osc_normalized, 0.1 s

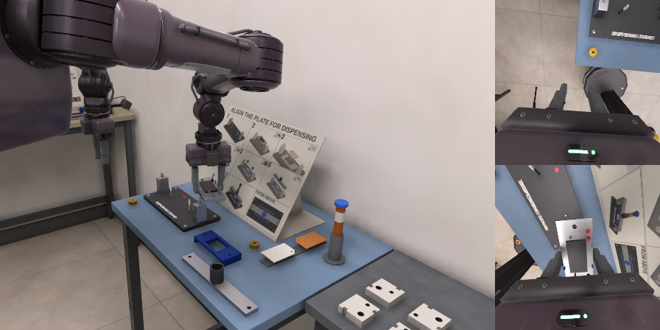R 523 -131 113, 0 0 -100, 74 -67 0, 57. L 466 191 152, 0 0 -100, -42 -91 0, 40. Base. Camera -319 -656 565, 84 41 -36, 45 -89 4

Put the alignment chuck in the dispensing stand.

[0.045, 0.160, -0.007, -0.004, 0.004, 0.098, 0.14, 0.000, 0.000, 0.000, 0.000, 0.000, 0.000, 0.27, 0.000, 0.000, 0.000]
